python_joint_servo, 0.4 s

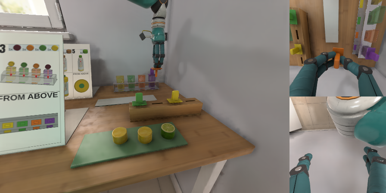R joints 161 -4 48 135 22 103 -7, 131 -310 431, 21 -9 -97, 44 90 1, 126, tips 0 -75 146, 12 74 147, -12 74 147. L joints 126 90 -111 89 -70 77 81, 515 429 169, 0 -1 -100, 48 88 -1, 7, tips 0 11 145, 12 -12 146, -12 -13 146. Torso joints 413. Base. Head 52 24. Camera 157 73 217, 57 72 -41, 78 -62 0
right.servo_j([2.803, -0.070, 0.846, 2.361, 0.388, 1.791, -0.117])
right.gripper.move(0.126)
right.move_thumb(0.000, -0.075, 0.146)
right.move_index(0.012, 0.074, 0.147)
right.move_middle(-0.012, 0.074, 0.147)
left.servo_j([2.200, 1.573, -1.938, 1.561, -1.223, 1.337, 1.409])
left.gripper.move(0.007)
left.move_thumb(0.000, 0.011, 0.145)
left.move_index(0.012, -0.012, 0.146)
left.move_middle(-0.012, -0.013, 0.146)
torso.move(0.413)
base.move(0.000, 0.000, 0.000)
head.move(0.900, 0.418)

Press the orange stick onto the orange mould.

right.servo_j([2.809, -0.068, 0.844, 2.354, 0.386, 1.795, -0.116])
left.servo_j([2.130, 1.569, -1.933, 1.189, -1.168, 1.407, 1.054])
left.gripper.move(0.000)
left.move_thumb(0.000, 0.001, 0.141)
left.move_index(0.012, -0.003, 0.142)
left.move_middle(-0.012, -0.005, 0.143)
torso.move(0.410)
